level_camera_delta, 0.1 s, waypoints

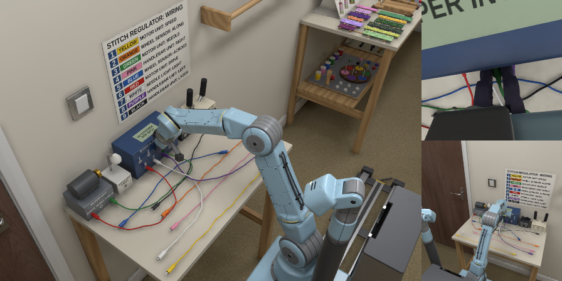R -197 1006 1056, -32 92 24, 59 0 80, 12. Base. Camera 1939, 0 67 74, 100 1 0

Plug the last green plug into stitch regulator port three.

R500500500500501500488 B500500500
